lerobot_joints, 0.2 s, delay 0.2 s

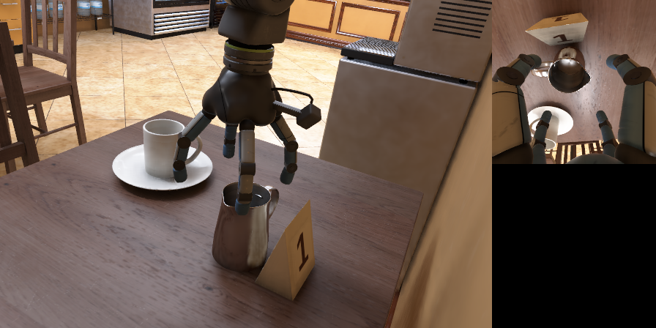R joints -49 -55 -114 79 130 -78 33, -4 -567 141, 1 0 -100, 12 99 0, 131, tips 0 -74 147, 73 0 147, 0 73 147, -73 0 147. Camera -464 -422 411, 84 -29 -46, -27 -96 11
{"j1.pos": -48.8, "j2.pos": -55.1, "j3.pos": -113.8, "j4.pos": 78.9, "j5.pos": 130.3, "j6.pos": -77.6, "j7.pos": 32.7, "grip.pos": 87, "thumb_x.pos": 0.0, "thumb_y.pos": -73.7, "thumb_z.pos": 146.9, "index_x.pos": 73.4, "index_y.pos": -0.1, "index_z.pos": 147.1, "middle_x.pos": 0.0, "middle_y.pos": 73.4, "middle_z.pos": 147.1, "ring_x.pos": -73.4, "ring_y.pos": -0.1, "ring_z.pos": 147.1}

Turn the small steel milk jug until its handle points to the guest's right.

{"j1.pos": -52.1, "j2.pos": -60.3, "j3.pos": -117.8, "j4.pos": 75.9, "j5.pos": 127.0, "j6.pos": -74.3, "j7.pos": 29.3, "grip.pos": 74, "thumb_x.pos": 0.0, "thumb_y.pos": -64.1, "thumb_z.pos": 147.0, "index_x.pos": 63.4, "index_y.pos": -0.1, "index_z.pos": 147.1, "middle_x.pos": 0.0, "middle_y.pos": 62.9, "middle_z.pos": 147.1, "ring_x.pos": -63.4, "ring_y.pos": -0.1, "ring_z.pos": 147.1}
